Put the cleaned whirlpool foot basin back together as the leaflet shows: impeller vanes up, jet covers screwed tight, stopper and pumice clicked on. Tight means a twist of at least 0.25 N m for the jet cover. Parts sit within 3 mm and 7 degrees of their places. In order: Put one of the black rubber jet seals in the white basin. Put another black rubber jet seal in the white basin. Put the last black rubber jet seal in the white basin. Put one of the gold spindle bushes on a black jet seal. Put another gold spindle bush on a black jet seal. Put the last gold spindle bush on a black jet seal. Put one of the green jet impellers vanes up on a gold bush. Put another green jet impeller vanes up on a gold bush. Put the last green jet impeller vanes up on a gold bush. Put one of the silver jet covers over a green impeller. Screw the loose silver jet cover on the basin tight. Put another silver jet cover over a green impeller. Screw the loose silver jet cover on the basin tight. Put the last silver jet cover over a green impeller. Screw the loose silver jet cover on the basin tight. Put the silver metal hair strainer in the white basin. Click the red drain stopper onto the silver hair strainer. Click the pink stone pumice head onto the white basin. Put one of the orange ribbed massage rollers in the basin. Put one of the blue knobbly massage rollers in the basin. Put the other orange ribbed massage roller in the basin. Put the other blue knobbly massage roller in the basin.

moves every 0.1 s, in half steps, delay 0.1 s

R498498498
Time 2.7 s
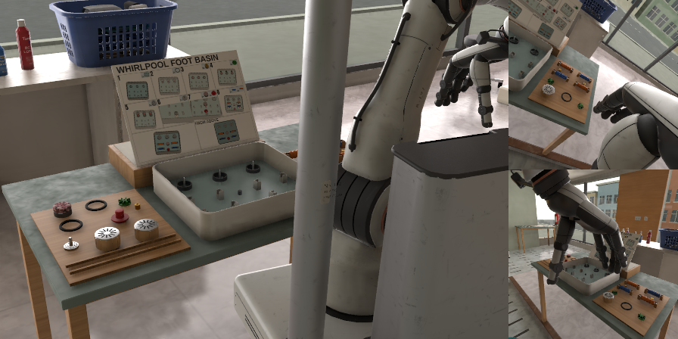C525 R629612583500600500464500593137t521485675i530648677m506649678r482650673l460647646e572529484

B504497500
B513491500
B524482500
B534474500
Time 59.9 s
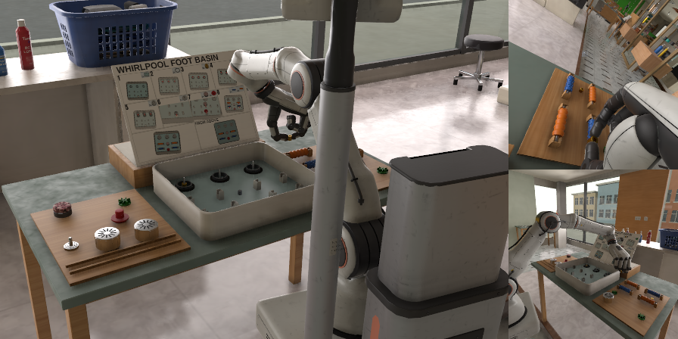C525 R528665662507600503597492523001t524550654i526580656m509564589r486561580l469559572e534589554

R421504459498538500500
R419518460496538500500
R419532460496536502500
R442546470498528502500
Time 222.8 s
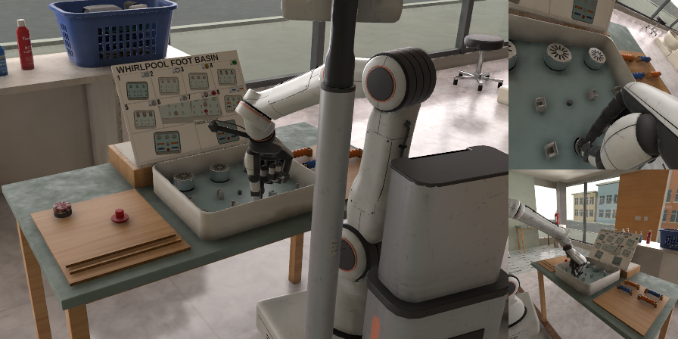C525 R506678592495598482529519594000t521553676i523577678m509563589r486560580l469560572e563569494

R502504506
R502504504
R504506504
R502506502506500500500t502511497m500501500r499501499
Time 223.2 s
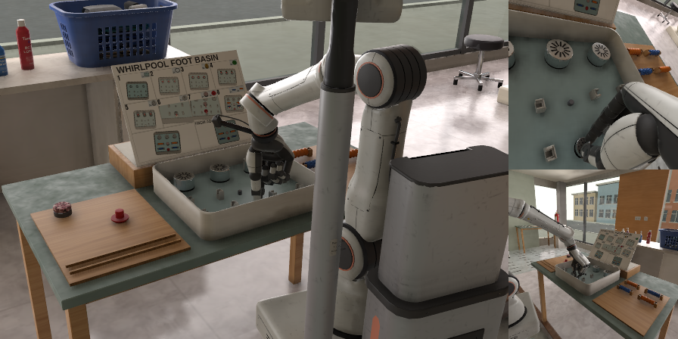C525 R506679593493597477529525593000t521553676i523577678m509563589r486560580l469560572e560569498

R500506498510500497500
R499504492518500495500
R499504488528500492500
R497504486531500490500
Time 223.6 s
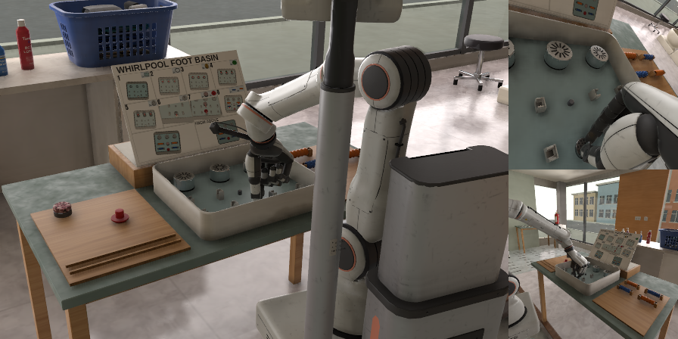C525 R506680592495599487529514595000t522552676i524576678m509564589r485561579l469560572e562569496

R495504486529500490500
R497502492518500495500
R500500498
hold
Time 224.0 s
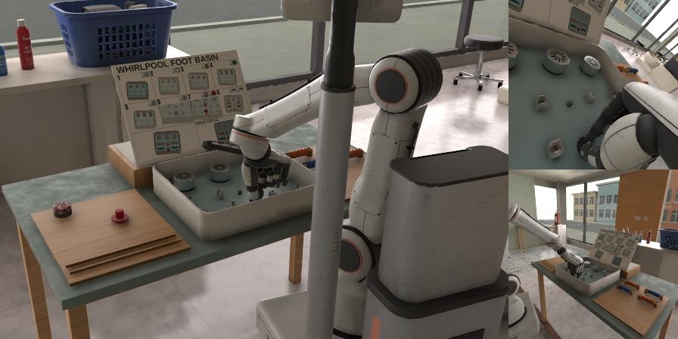C525 R505681591501600504530496595000t522553676i523576678m509564589r485561579l469560572e566569493

hold
hold
hold
R500500498
hold
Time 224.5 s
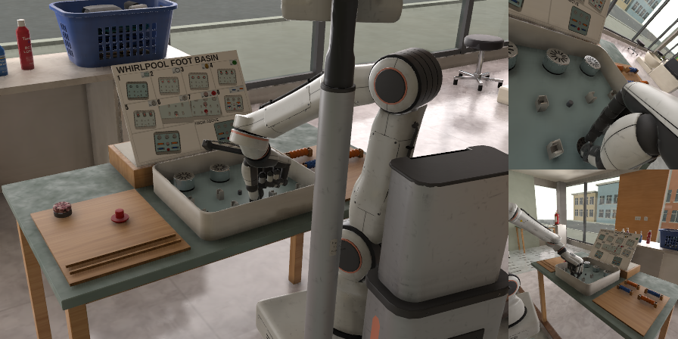C525 R505681591501600504530496595000t522553676i523576678m509564589r485561579l469560572e566569493

hold
hold
Rt501505498i501494498
R500502500t500499500i500499500
R500500500i500501500
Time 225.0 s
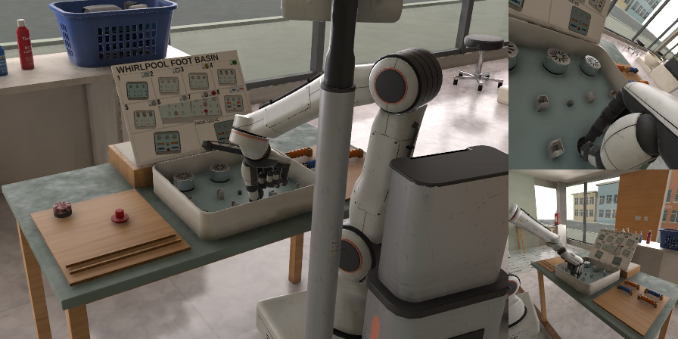C525 R505681591501600504530496595000t522553676i523577678m509564589r485561579l469560572e566569494

R500496500t500498500i500502500
R498478498t501497500
R490456499t500496500i499503500
R466438496t500497500
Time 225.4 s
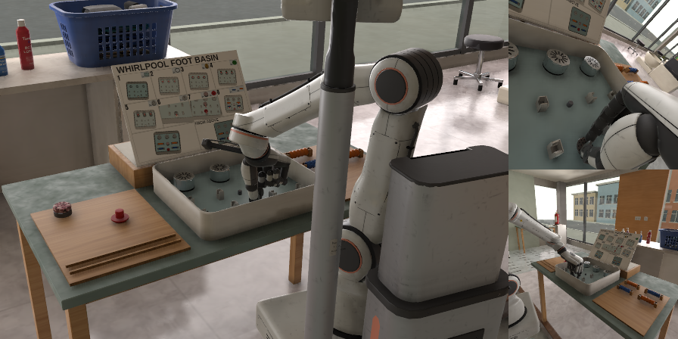C525 R505678591501600504530496595000t522550676i523579678m509564589r485561579l469560572e568570492

R439436492i499505500m500501504r500497504l500499502
R421450487m500498509r500497509l501497507
R407464482498500500500m500495509r500499507l501498505
R400478481t500500501m499498508r500499504l501498507
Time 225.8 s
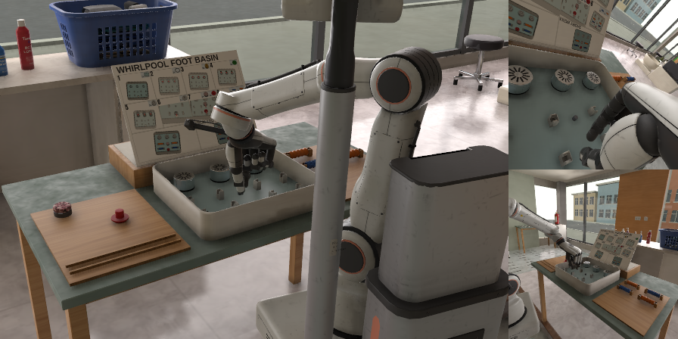C525 R490665589501600504530495595004t522548676i522584678m509563596r486558586l469557577e563569498

R399486483m499502505r500500503l500500504
R399492485m500502505r500500503l500500504
R399496485t500497500i500503500r500500503
R399498485t500491500i499509500r500500503l501500502
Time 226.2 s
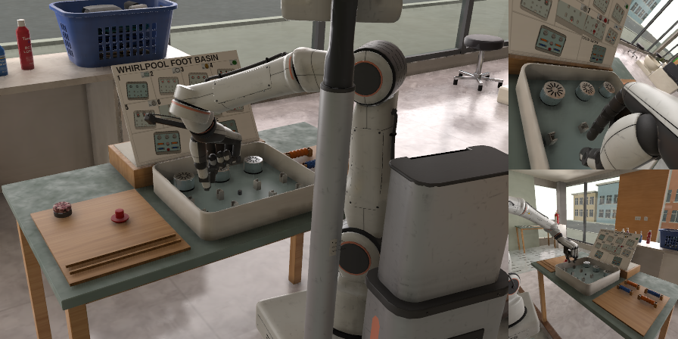C525 R471662585501600504530496595005t522548677i522585678m509563603r486558589l469557582e552569504

R401500485498500502500i499509500m500500501r500500503l501499501
R399502485l501499501
R401504483l501499501
R401508483r500500501
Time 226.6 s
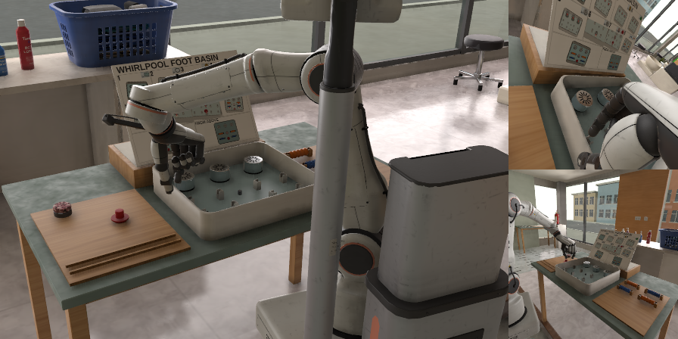C525 R448663582502600504531496595017t521540677i522593678m509562605r486557593l470556584e534572511

R401512483
R405522485
R411532486
R437542490
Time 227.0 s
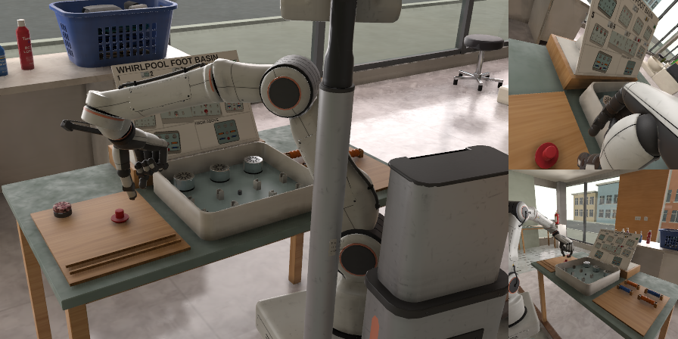C525 R426666578502600503531496595018t521539677i522594678m509562605r486557594l470556584e516580514

R470544496
R490532499
R498516498
hold
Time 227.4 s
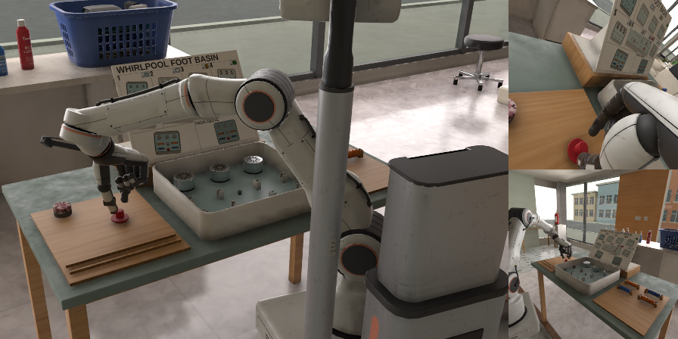C525 R416675577501600503531497595018t522539677i522594678m509562605r486557594l470556584e507586515

hold
R504498500
hold
R502500500
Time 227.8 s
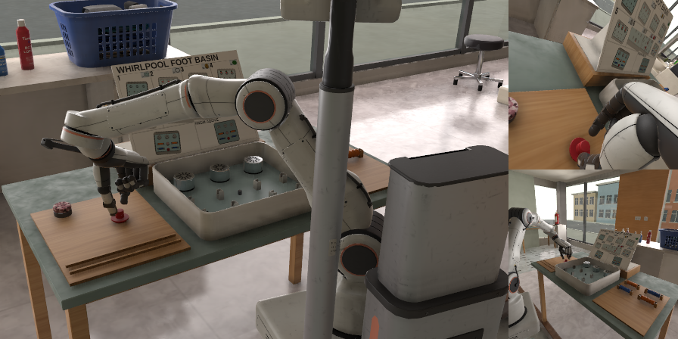C525 R416676576501600503530497595018t522539677i522594678m509562605r486557594l470556584e507585515

R502510500
R504520500
R504520500
R502514500
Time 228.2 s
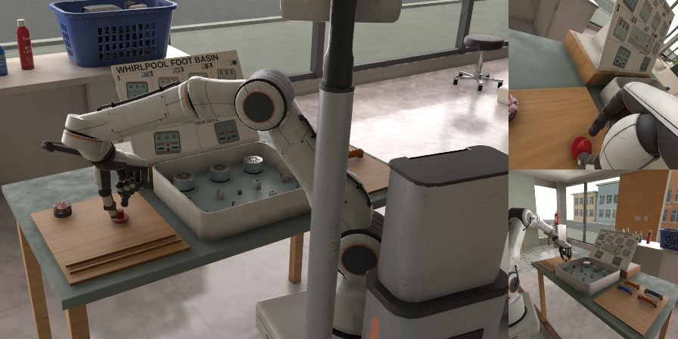C525 R416678577501600503530497595018t522539677i522594678m509562605r486557594l470556584e506586515

R502506500
R502502500t500504500i500498500
Rt500509500i500492500
R502500500t500513500i501489500
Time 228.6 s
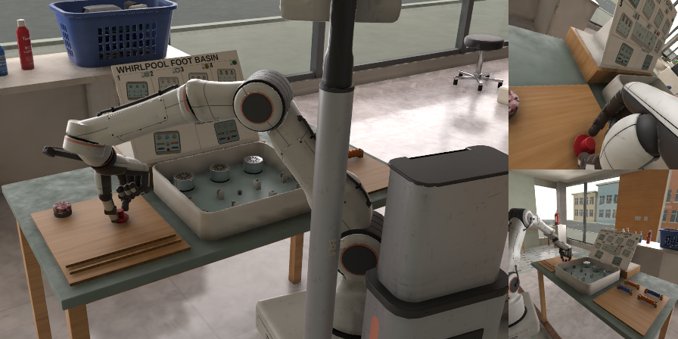C525 R416681577501600503530497595015t522541677i522593678m509562605r486557594l470556584e506586516

Ri501489500
Rt501507498i501494498m500499499r500500499l500500499
Rt502517493i503483493m500500496r500500496l500500497
R502500498t502525490i504477490m500500495l501500496
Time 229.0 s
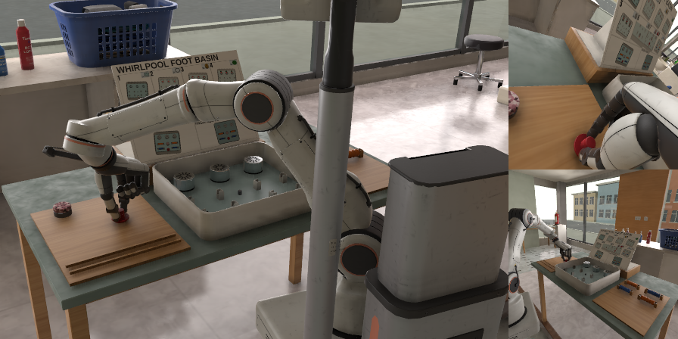C525 R416681577501600503530497595005t522548677i522586678m509562604r486557593l470556584e506586516

R502492498t502526490i504476490m500500495r500500496l501501496
R502484500t502526490i504474490m500500496r500500496l501501496
R502476500t503526490m500500496r500501496
R502472500m500500496r500501496l500501497
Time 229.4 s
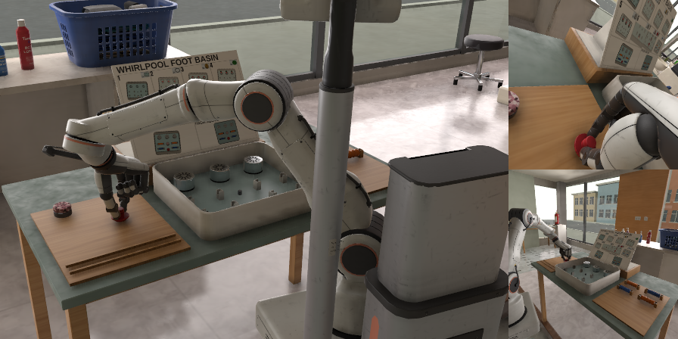C525 R416679577501600503530497595004t522549676i522586677m509562599r486557588l470556579e506586516

R502468500t503527490m500500496r500501496l500501497
R502468500m500500496r500501496l500501497
R502480498m500500496r500501496l500501497
Rm500500496l500501497
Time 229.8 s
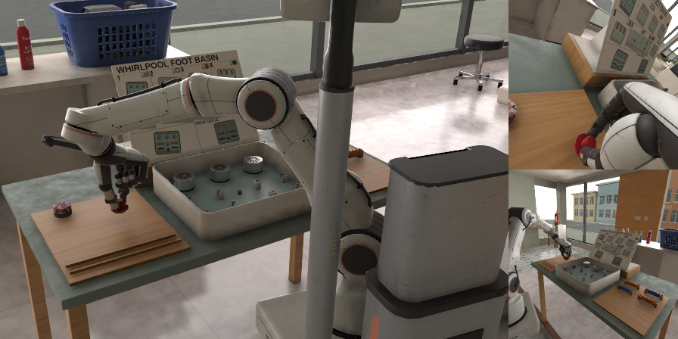C525 R416673577500600503530497595004t522549676i522586677m510563593r486558582l470558575e508585515

R502498500m500501497r499502498l500501498
hold
hold
hold
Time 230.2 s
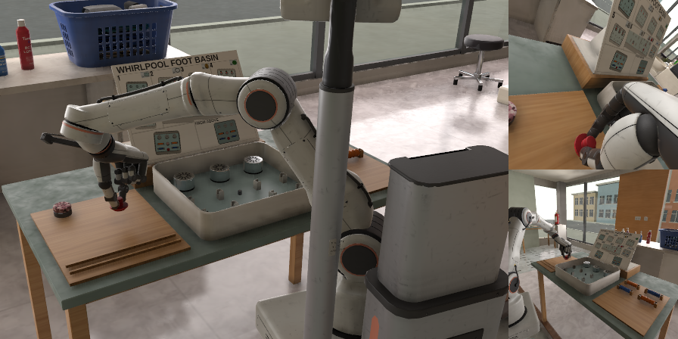C525 R416672577501600503530497595005t522549676i522586677m510564589r486560580l469559572e508585515

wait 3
R518470501
R538444505
R567440511
R591458514
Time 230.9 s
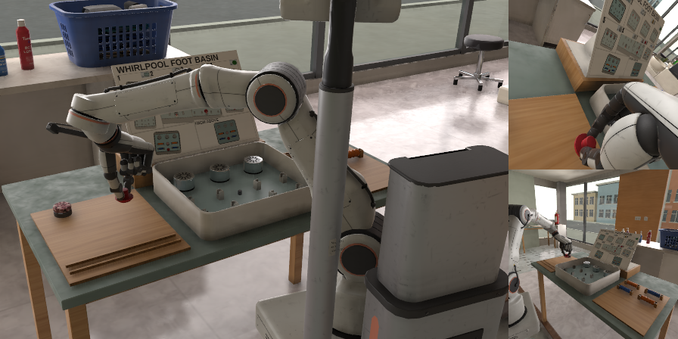C525 R422665578500600503530497595005t522549676i522586677m510564589r486560580l469559572e512582514

R605470515
R611478514
R611488516
R607494517
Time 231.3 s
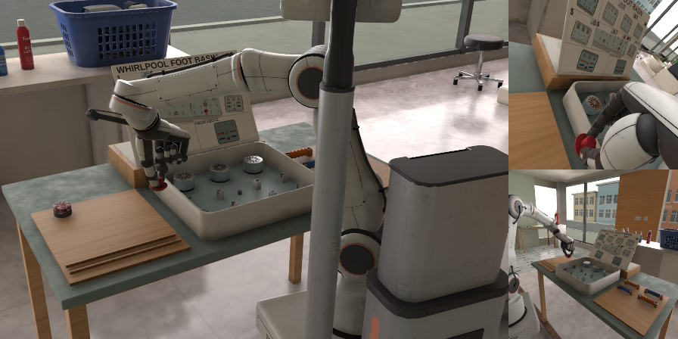C525 R448659582499600503530497595005t522549676i522585677m510564589r486560580l469559572e536571510

R609496516
R611498516
R611500514
R609504514502500498500
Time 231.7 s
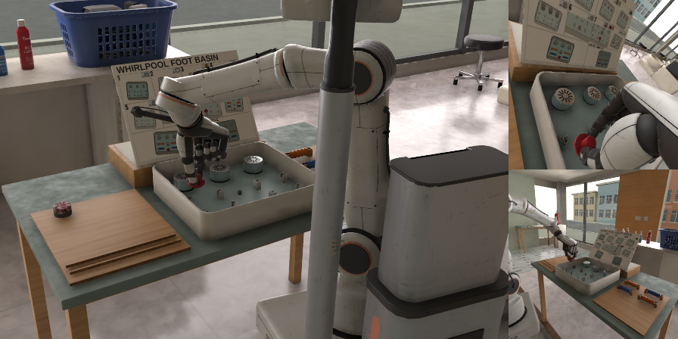C525 R469659585499600503530497595005t522549676i522585677m510564589r486560580l469559572e550569505

R609508516
R607512517500500498500
R603522517
R595534515
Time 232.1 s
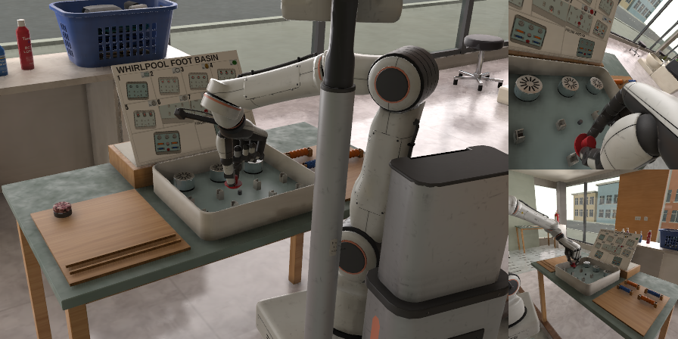C525 R495663589499600503529498596005t522549676i522585677m510564589r486560580l469559572e568569493

R567546509
R538550505502500496500
R516536503
R504520502
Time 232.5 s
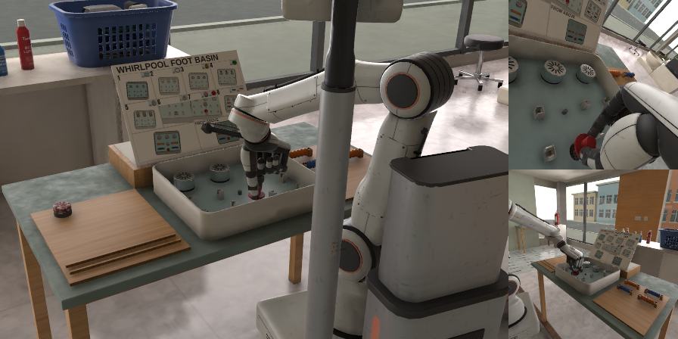C525 R505672590500600503529497596005t522549676i522585677m510564589r486560580l469559572e570570490

R500508500
R500506500
hold
hold
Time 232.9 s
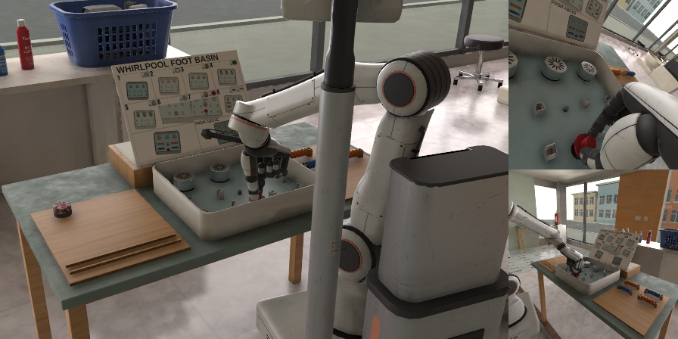C525 R505674590501600503529497596005t522549676i522585677m510564589r486560580l469559572e569570491

hold
R502508500
R502518500498500502500
R502518504490500505500
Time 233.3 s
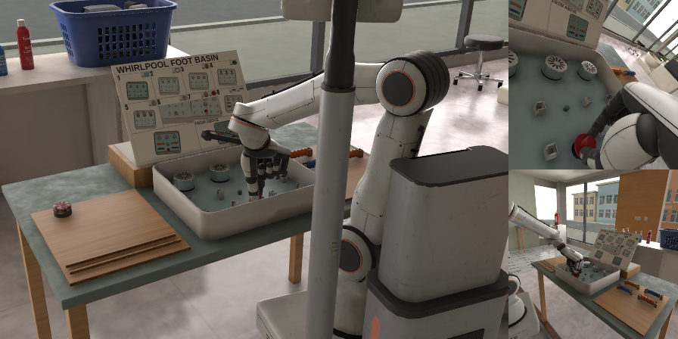C525 R505675590501600503529497596005t522549676i522585677m510564589r486560580l469559572e569570491

R503512508480500505500
R505506508478500506500
R503502508482500507500
R501502508490500505500
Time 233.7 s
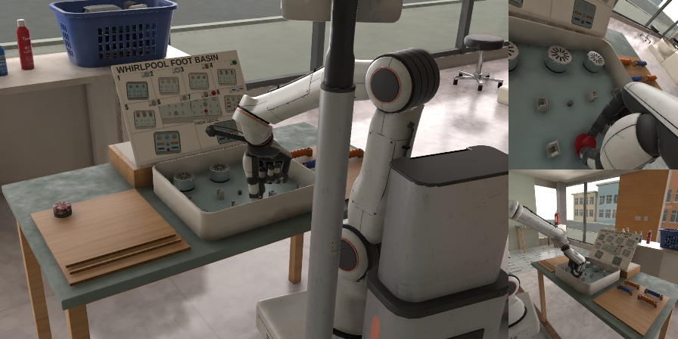C525 R505678591496599488529513595005t522549676i522585677m510564589r486560580l469559572e564569494

hold
R504500502
R506500502
R504500502502500500500
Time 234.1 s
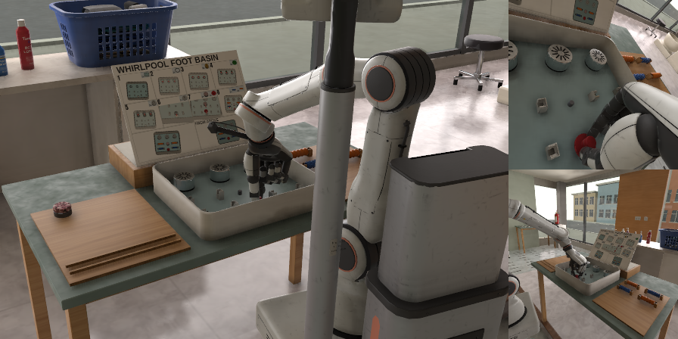C525 R505678592496599487529514595005t522549676i522585677m510564589r486560580l469559572e563569494

R500500500506500498500
R500502496512500497500
R500502494518500495500
R497504490520500493500
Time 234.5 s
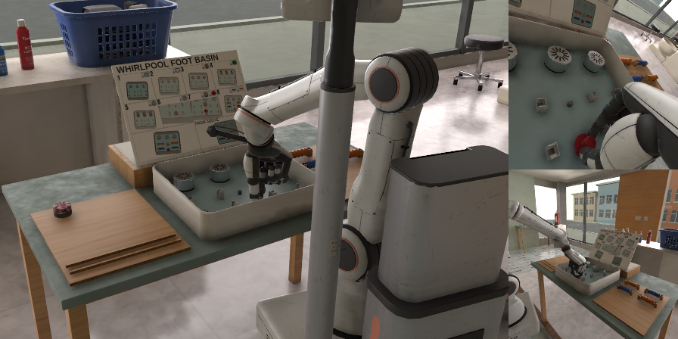C525 R505678592497600493529508595005t522549676i522585677m510564589r486560580l469559572e564569494

R497504490520500495500
R500502494512500497500
R500500498
hold
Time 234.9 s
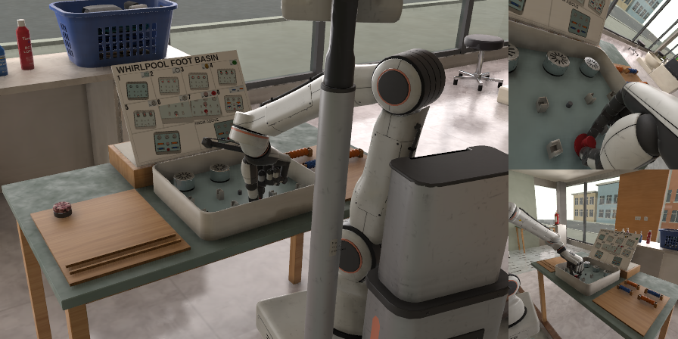C525 R505679591501600504529496596005t522549676i522585677m510564589r486560580l469559572e567569493

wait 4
R500500500
hold
hold
R500502500
R500504500
R502506500
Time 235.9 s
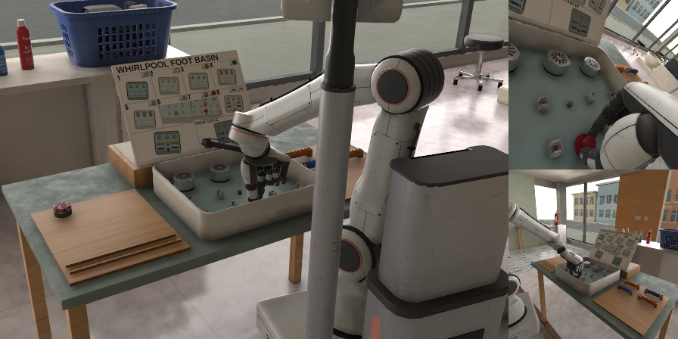C525 R505679591501600504529496596005t522549676i522585677m510564589r486560580l469559572e567569493

hold
R500506500
R500506500
R500504500
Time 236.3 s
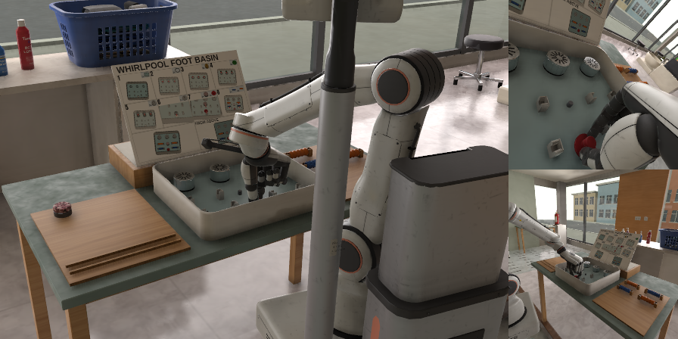C525 R505679590501600504529496596005t522549676i522585677m510564589r486560580l469559572e567569493

R500500500
R500498500
R500496500
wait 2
Rt501514496i502487496
R500498500t500501500i500499500
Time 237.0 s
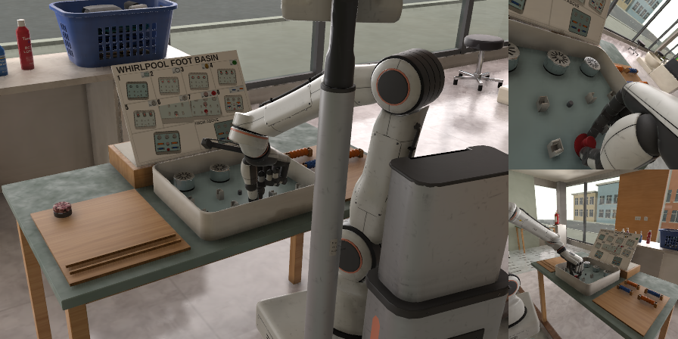C525 R505679590501600504529496596006t521548676i522586678m510564589r486560580l469559572e567569493

Rt500499500i500501500
R500494500t500499500i500501500
R496476500t501499499i500501499
R488456499500498500500t501498500i500502500
R460448497500496500500t500497500i499503500
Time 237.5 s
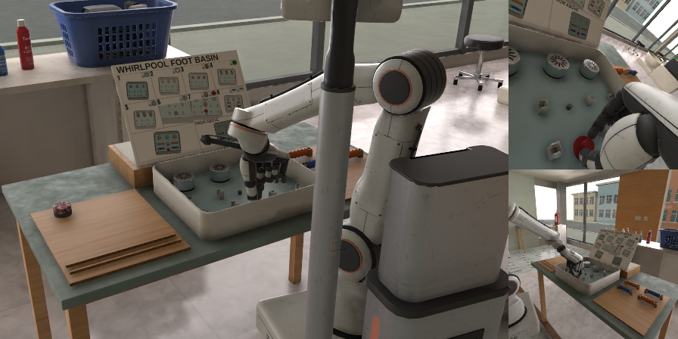C525 R504676591501600504529496596009t522546676i522588677m510564589r486560580l469559572e567569492

R430448497498496500500t500496500m500501504r500498505l500499502
R410460498498494498500t500496500m499500507l501497508
R402472497498494500500i500501500m499496508r501496506l501498505
R395482495498492500500m499498509r500499508l502497505
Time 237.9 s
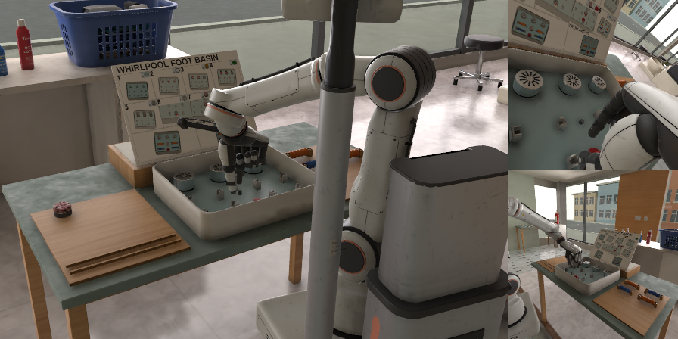C525 R485665590501600504525496597015t522541676i521592678m509562596r486557586l469557578e561569499

R395486495500492502500m500502506l501498504
R397490495500492502500m500502505r500501505
R398494497498492502500m500500503r500500503l500500502
R398496497498492502500m500500502r500500502l500501502
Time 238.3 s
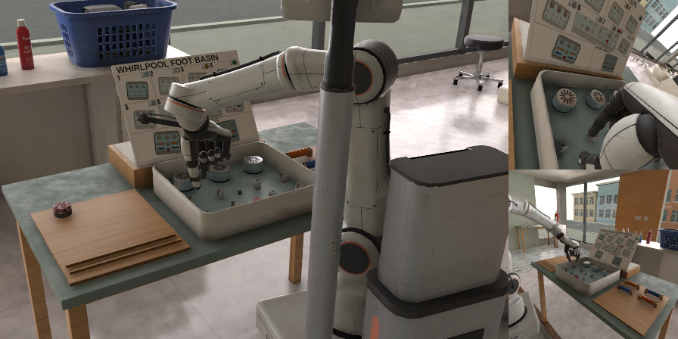C525 R465663589501600504520496598016t522541676i522592678m509563603r486557592l470555582e551569505

R395496495500492502500t500496500i500504500m500500502
R397498495500492502500t500490500i500509500m500500502l500501502
R399500495500492504500t500487500i500513500
R401500495500492504500
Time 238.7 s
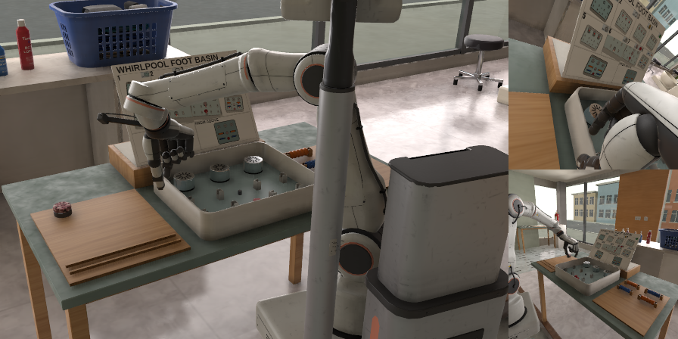C525 R441662588502600503515496599025t522534676i522599678m509562605r486557594l469556584e534572512

R399500495500492504500l501500500
R397502495500492502500
R399502495500492502500
R397504493500492504500
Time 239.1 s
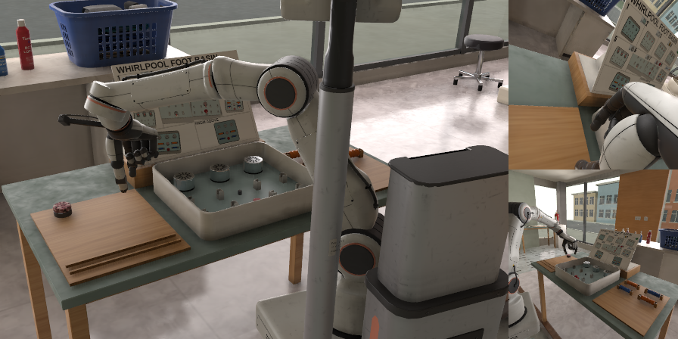C525 R419663587502600503509497600036t522527676i522606678m509562606r486557594l470556585e517579516

R397506495500492504500
R397510495500492504500
R400514497500492504500
R408520496500494502500
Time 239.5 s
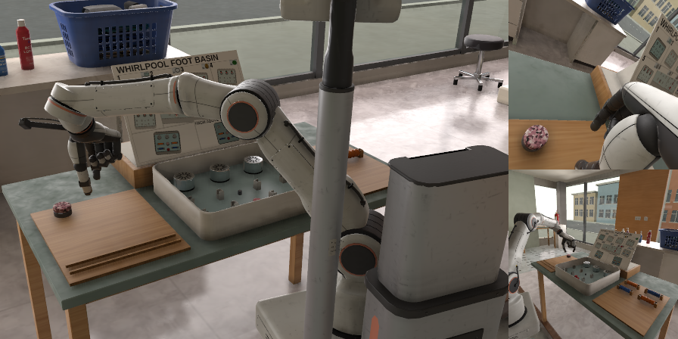C525 R393665585501600503503497600036t522527676i522606678m509562606r486557594l470556585e495597520

R416524498500494502500
R436532498
R460542499502496504500
R480536499
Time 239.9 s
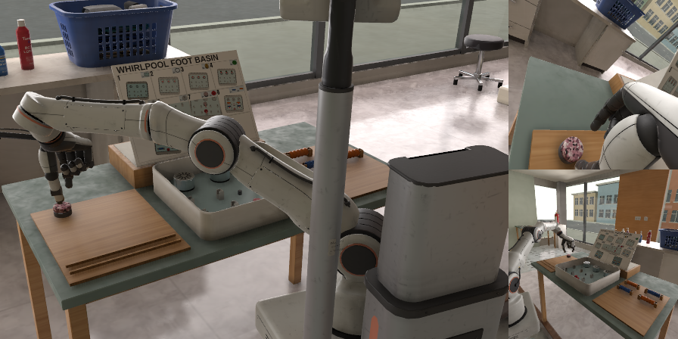C525 R379671585501600503501497600036t522527676i522606678m509562606r486557594l470556585e484612522

R494522500
hold
R504500500
hold
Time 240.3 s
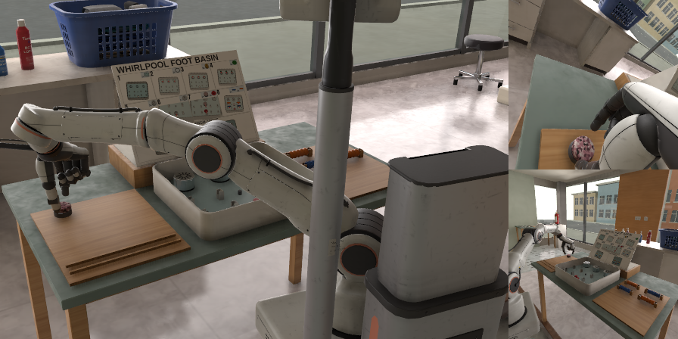C525 R377676585500600504500496600036t522527676i522606678m509562606r486557594l470556585e482615522

hold
R502498500
hold
R502500500
R504510498
R504520496
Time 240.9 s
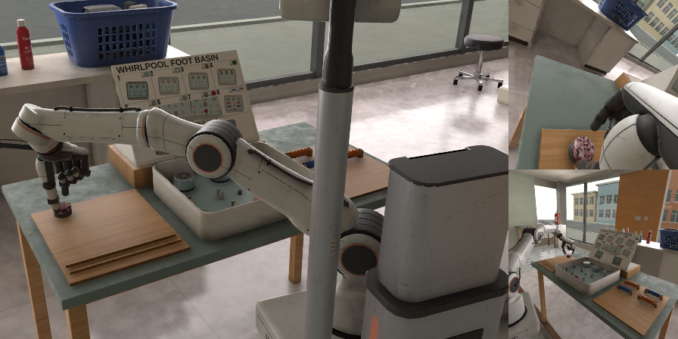C525 R377676585500600504500496600036t522527676i522606678m509562606r486557594l470556585e482614522

R504520498
R502512498
R502506500
Rt500504500i500497500
